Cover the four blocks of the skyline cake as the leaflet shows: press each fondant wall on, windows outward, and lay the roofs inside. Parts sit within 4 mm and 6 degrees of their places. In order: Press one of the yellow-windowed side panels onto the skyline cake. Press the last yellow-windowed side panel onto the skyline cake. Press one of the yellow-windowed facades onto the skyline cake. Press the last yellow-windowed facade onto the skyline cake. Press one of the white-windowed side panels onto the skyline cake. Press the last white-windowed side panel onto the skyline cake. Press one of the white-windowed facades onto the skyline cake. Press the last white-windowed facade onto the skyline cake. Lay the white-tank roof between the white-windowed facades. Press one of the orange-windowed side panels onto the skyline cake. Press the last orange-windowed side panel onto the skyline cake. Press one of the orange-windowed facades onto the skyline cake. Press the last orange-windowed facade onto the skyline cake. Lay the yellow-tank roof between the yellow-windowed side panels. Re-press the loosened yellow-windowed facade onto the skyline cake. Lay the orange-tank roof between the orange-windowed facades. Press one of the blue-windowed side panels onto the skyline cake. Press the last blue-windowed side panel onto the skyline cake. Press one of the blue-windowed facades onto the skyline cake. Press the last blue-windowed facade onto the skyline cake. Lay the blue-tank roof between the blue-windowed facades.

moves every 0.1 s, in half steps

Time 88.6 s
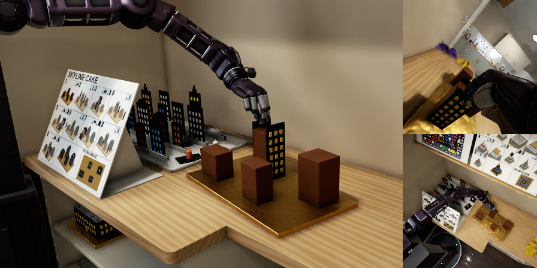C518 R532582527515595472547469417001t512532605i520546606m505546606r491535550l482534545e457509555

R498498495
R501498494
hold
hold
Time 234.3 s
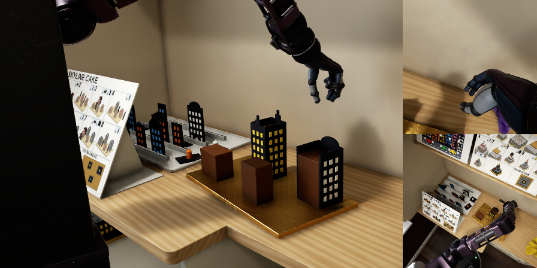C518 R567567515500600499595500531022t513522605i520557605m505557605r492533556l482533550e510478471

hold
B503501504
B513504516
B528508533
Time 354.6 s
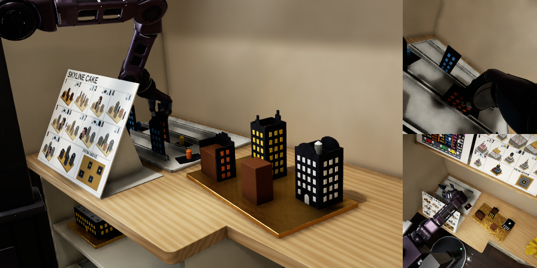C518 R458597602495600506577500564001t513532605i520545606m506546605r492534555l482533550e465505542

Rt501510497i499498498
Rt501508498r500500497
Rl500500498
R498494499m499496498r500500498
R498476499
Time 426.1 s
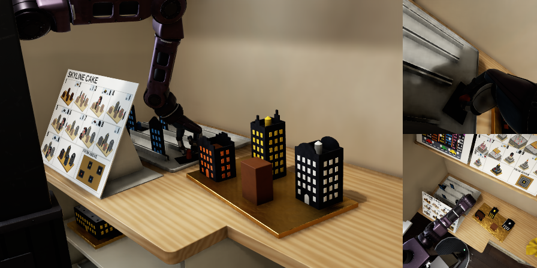C518 R481612564492600496594509534011t512524605i520548606m505549605r491534555l482533549e477506532

hold
R498494499
R498476499500502500500
R496454498501504498500
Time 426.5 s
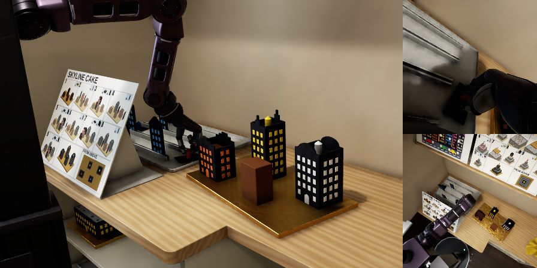C518 R481610564492600496594509534011t512525604i520548607m505549605r491534554l482533549e477505531

R498438499501510498500
R498428499500518500500
R497418501500528500500
R496412500500534500500e512464455
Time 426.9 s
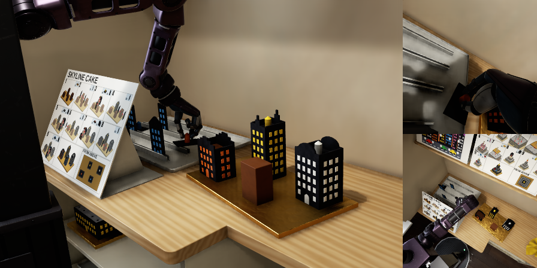C518 R481597564492600497597508523011t512525604i520548607m505549605r491534554l482533549e480497524

R495416497500534500500
R495422497500532500500
R498436495500530500500
R502448492499528502500
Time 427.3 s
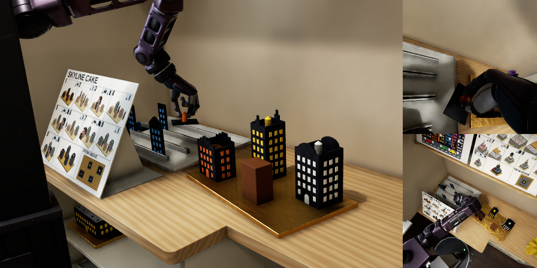C518 R481582564492600499600508502011t512525604i521548607m505549605r491534554l482533549e481491516

R505462485499528502500e496474489
R510472478500526500500e493468497
R513482468501528498500e492468498
R516490461500530500500e495480496
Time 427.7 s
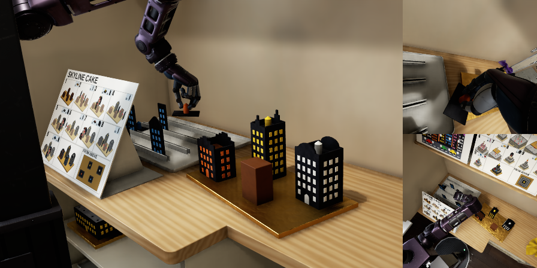C518 R483576560491600501598509483011t512525604i521548607m505549605r491534554l482533549e480486514

R520496452500536500500
R524498443498542499500
R526500439498544499500
R527500437498544499500
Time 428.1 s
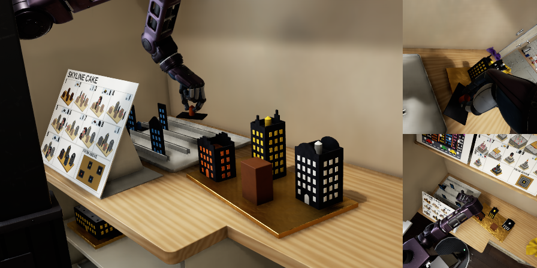C518 R488576550492600503591509458011t512525604i521548607m505549605r491534554l482533549e480482511

R528500440500542500500
R529500443500542500500
R527498446500544500500
R525498446500544500500
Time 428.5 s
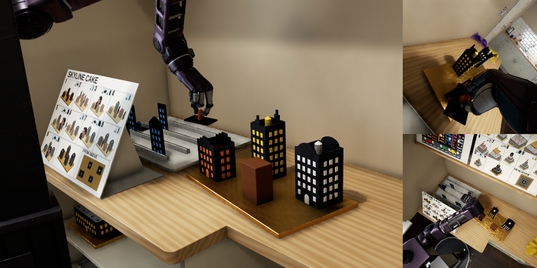C518 R495576539493600506575509434011t512525604i521548607m505549605r491534554l482533549e480480507

R525498446500542500500
R525498450498538499500
R522498457498532499500e501502483
R518498466500526500500e501504483
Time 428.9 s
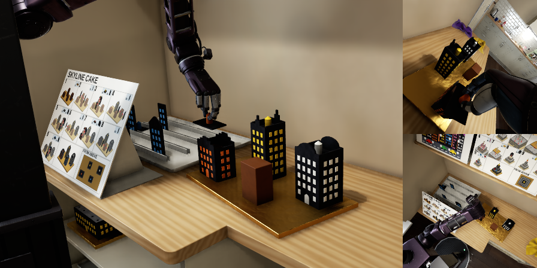C518 R500576530495600507556509417011t512525604i521548607m505549605r491534554l482533549e480479503

R510498478500516500500e501504487
hold
hold
hold
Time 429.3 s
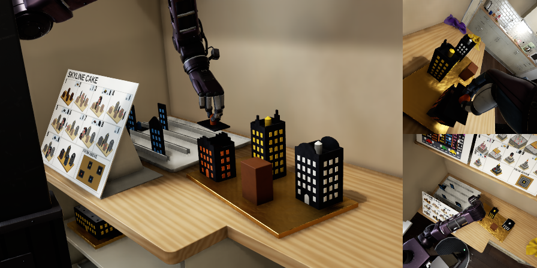C518 R502576527495600507550509414011t512525604i521548607m505549605r491534554l482533549e480479501

hold
hold
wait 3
R497502503496506498500
R496506503494514495500
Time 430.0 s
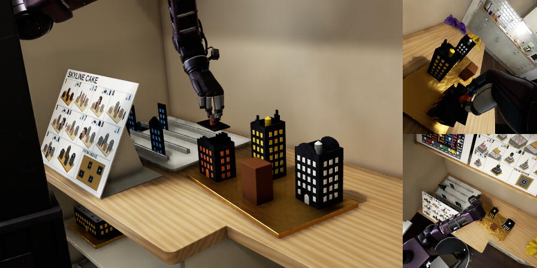C518 R502576527495600507549508413011t512525604i521548607m505549605r491534554l482533549e480479502

R498512504492516494500
R498516504492516494500e501514536
R497520501494510495500e499512539
R497520501e498508532
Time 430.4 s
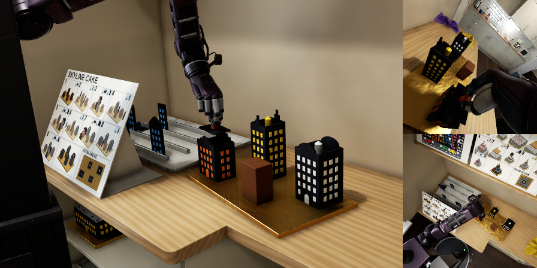C518 R502579527499600502540502408011t512525604i521548607m505549605r491534554l482533549e480482508

R498514499
hold
hold
R497498501
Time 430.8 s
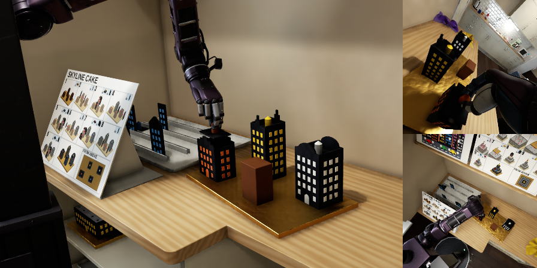C518 R503581527500600502540501408011t512525604i521548607m505549605r491534554l482533549e480483510

hold
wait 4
R497498501500502500500
hold
hold
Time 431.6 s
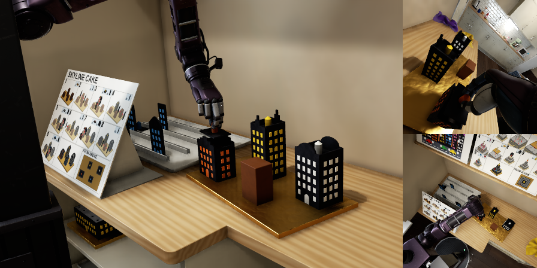C518 R502581527500600502539502408011t512525604i520548607m505549605r491534554l482533549e480483510

hold
hold
hold
R496498500
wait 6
R497502501
R497508501e501512503
R497514501e499518502
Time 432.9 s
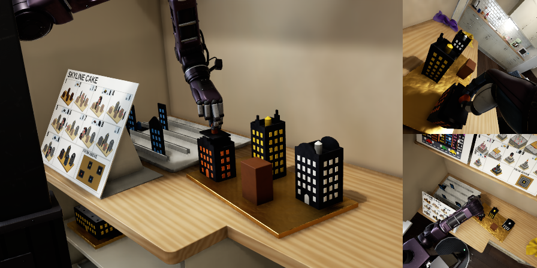C518 R502582527500600502539502408011t512525604i520548607m505549605r491534554l482533549e480483510

R497512501
hold
hold
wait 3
R497502501
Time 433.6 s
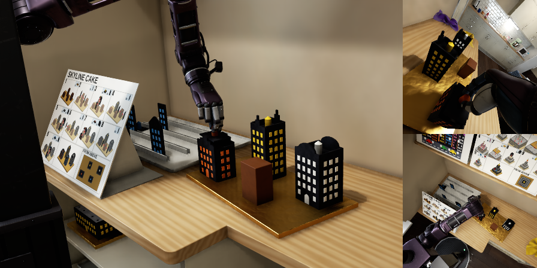C518 R502583527500600502539502408011t512525604i521548607m505549605r491534554l482533549e480485510

R496510500e502514501
R496518500e500522500
R497516501e500520500
hold
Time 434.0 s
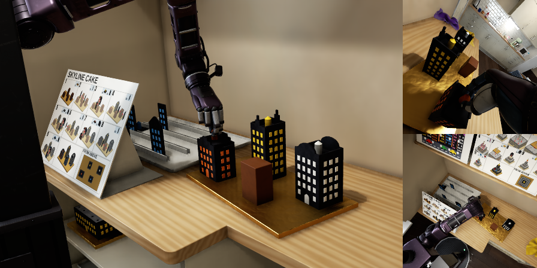C518 R502586527500600502539502408011t512525604i521548607m505549605r491534554l482533549e480488510

hold
hold
hold
hold
hold
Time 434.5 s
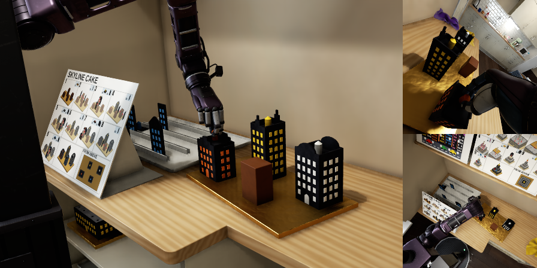C518 R502586527500600502539502408011t512525604i520548607m505549605r491534554l482533549e480488510

hold
hold
hold
hold
R496498498
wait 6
R497502501
R497510501e501514503
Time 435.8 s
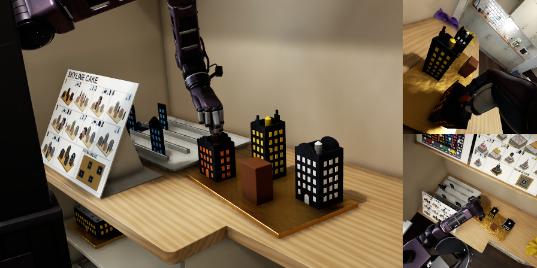C518 R502586527500600502539502408011t512525604i520548607m505549605r491534554l482533549e480488510

R497514501e500520500
R497512501
hold
hold
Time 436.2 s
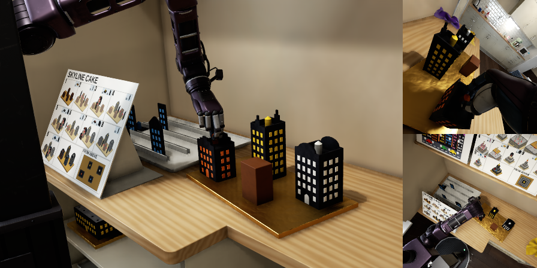C518 R502589527500600502539502408011t512525604i520548607m505549605r491534554l482533549e480490510

hold
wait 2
R498502499
R498510499e502514501
R497518501e500522500
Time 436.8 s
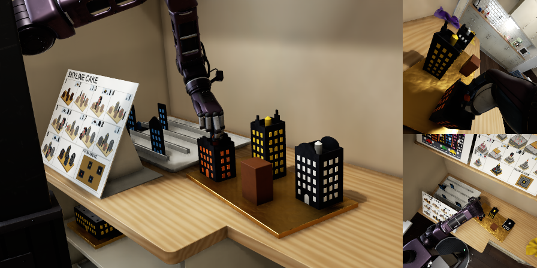C518 R502590527500600502539502408011t512525604i520548607m505549605r491534554l482533549e480491510

R497516501
R497506501
hold
hold
hold
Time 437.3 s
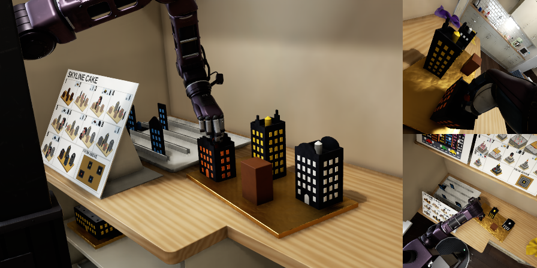C518 R502591527500600502539502408011t512525604i520548607m505549605r491534554l482533549e480493510

hold
Rt501501500i500499499
Rt499500500i500499500
Rt500498500i500502500m500502500
Rt500496500i500504500m500505500
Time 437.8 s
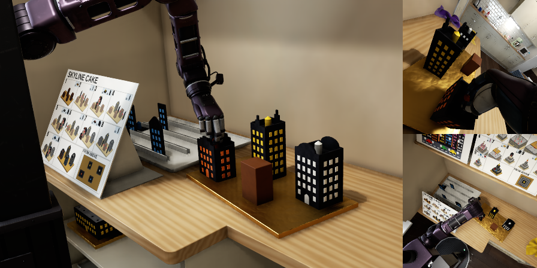C518 R502591527500600502539502408013t511524605i521549607m505550605r491534554l482533549e480493510

Rt501494500i499512500m500507500
Rt501498500i499508499r500500501l500500501
Rt501501500
Ri500500499
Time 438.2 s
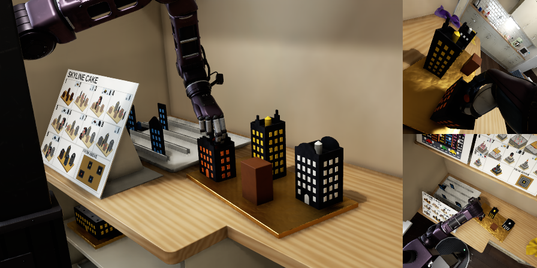C518 R502591527500600502539502408024t512520605i520557606m505556605r491534555l482533550e480493510

Ri500499500
Rt500501500
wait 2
R497494501
R497482501e502486501
R497464501e501468503
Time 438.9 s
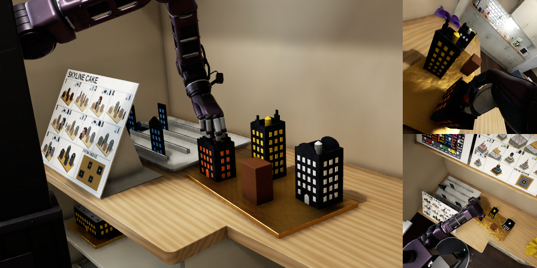C518 R502590527500600502539502408022t513522605i520556606m505556605r491534555l482533550e480492510

R498452499e501456503
R496454498e501456503
R496464500e501466503
R497480501
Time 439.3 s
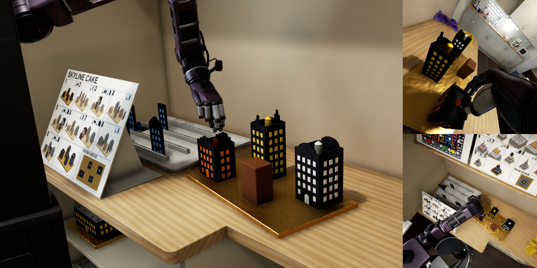C518 R502582527500600502539502408022t513522605i520556606m505556605r491534555l482533550e480483510

hold
hold
hold
hold
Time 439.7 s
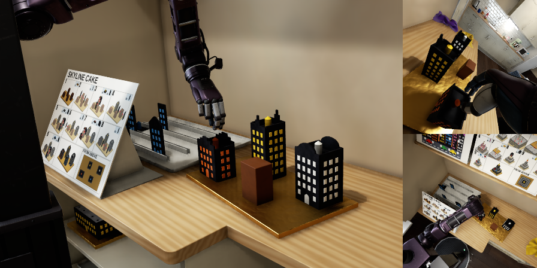C518 R503581527500600502539502408022t513522605i520556606m505556605r491534555l482533550e480483510

R497480501
R497464503500496500500
R496466505500488500500
R492484507500480500500
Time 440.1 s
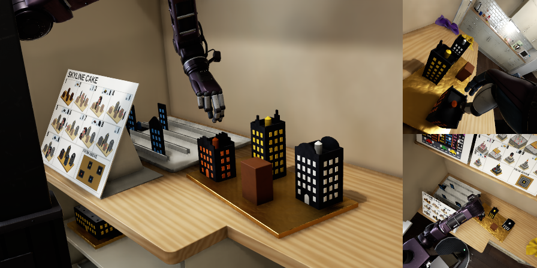C518 R502576528500600502543502410022t513522605i520556606m505556605r491534555l482533550e480480508

R490500513500472500500
R488506516500464500500
R488506516500460500500
R486504516498458499500
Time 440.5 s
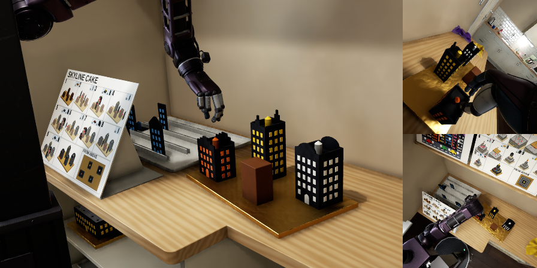C518 R500577530499600501563502423022t513522605i520556606m505556605r491534555l482533550e479478509

R487504514498460499500
R488506516500460500500
R492506518500462500500
R495506520500464500500
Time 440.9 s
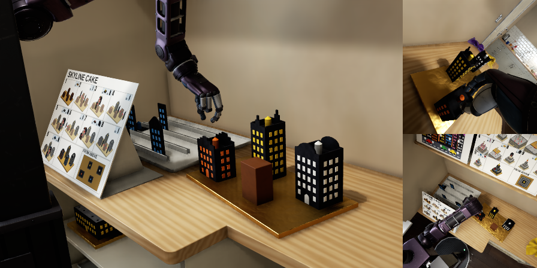C518 R499578533499600501580501440022t513522605i520556606m505556605r491534555l482533550e479478510

R498504519500466500500
R501504522500468500500
R506502525500468500500
R509502528500470500500
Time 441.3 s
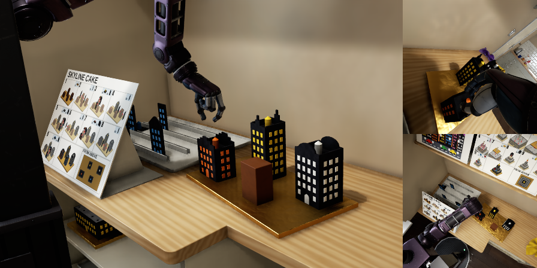C518 R499579538499600500592501461022t513522605i520556606m505557605r491534555l482533550e479478511

R512502530501470498500
R515502534501470498500
R523500537500470500500
R531500543500468500500
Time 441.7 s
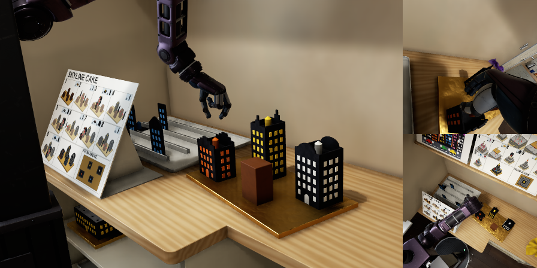C518 R502580543499600500597501478022t513522605i520556606m505556605r491534555l482533550e479479512

R539500553500464500500e503514508
R544500562501462498500
R549500569501460498500
R552500573501460498500
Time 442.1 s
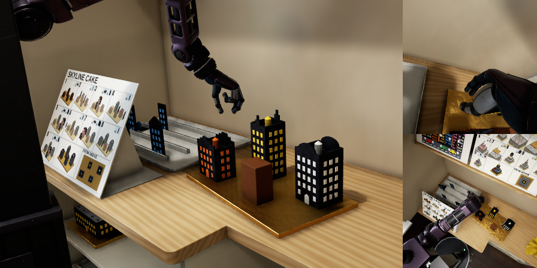C518 R512580556499600499600501506022t513522605i520556606m505557605r491534555l482533550e479481514

R557500573501460498500
R557500573501458498500
R556500570501460498500
R548500567500464500500
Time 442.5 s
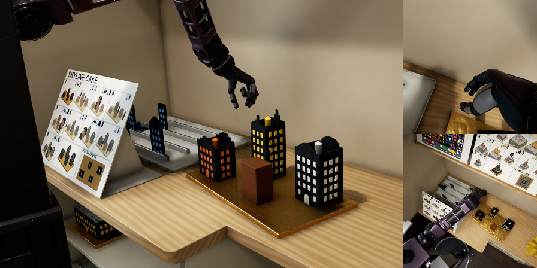C518 R523581569500600499595501532022t513522605i520556606m505557605r491534555l482533550e479486521

R541500559500470500500
R533500548501474498500
R520498529
R508498512503494499500
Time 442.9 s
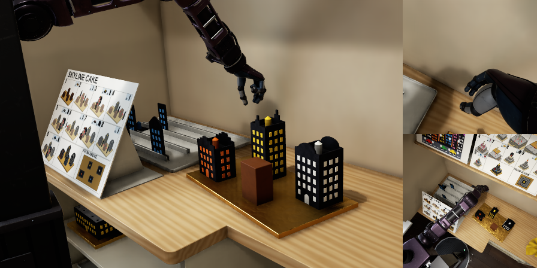C518 R529581577500600498589501545022t513522605i520556606m505557605r491534555l482533550e478492526

hold
hold
hold
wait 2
R495498497
